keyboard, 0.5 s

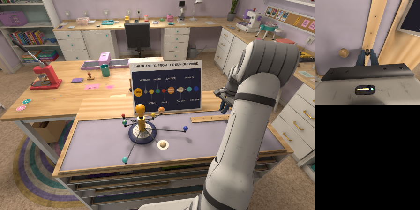R 364 583 594, 0 100 0, -42 0 91, 14. Base. Camera 658, 0 67 74, 100 0 0

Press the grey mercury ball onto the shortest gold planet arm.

> a82 r42 s1 x5
